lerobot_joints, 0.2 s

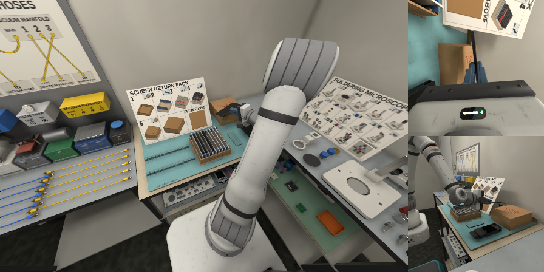R joints 51 21 127 106 60 -67, 524 -278 150, 94 16 -30, 26 22 94, 6. Torso joints 380. Base. Head -23 46. Camera -2 119 612, 64 -27 -72, -39 -92 0
{"j1.pos": 51.1, "j2.pos": 20.5, "j3.pos": 127.4, "j4.pos": 105.6, "j5.pos": 59.8, "j6.pos": -67.4, "grip.pos": 5, "t1.pos": 380.0, "forward.pos": 0.0, "left.pos": 0.0, "turn_left.pos": 0.0, "pan.pos": -22.9, "tilt.pos": 46.4}

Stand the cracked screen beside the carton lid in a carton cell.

{"j1.pos": 50.3, "j2.pos": 17.3, "j3.pos": 126.5, "j4.pos": 94.9, "j5.pos": 56.2, "j6.pos": -63.9, "grip.pos": 4, "t1.pos": 380.0, "forward.pos": 0.0, "left.pos": 0.0, "turn_left.pos": 0.0, "pan.pos": -22.9, "tilt.pos": 46.4}
